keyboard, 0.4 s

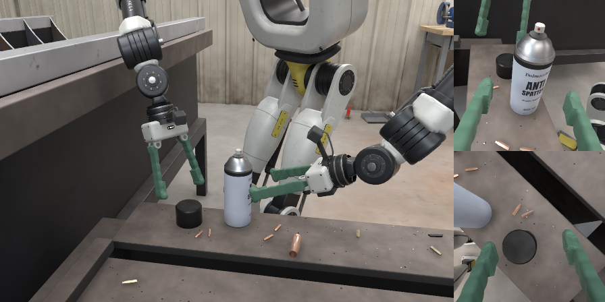R -109 411 786, 24 93 -26, -72 -1 -69, 92. L 94 396 766, -79 41 45, 50 0 87, 100. Camera 520, 0 38 93, 100 0 0

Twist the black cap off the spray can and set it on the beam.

R> a4 r15 s5 L> d14 r7 s8
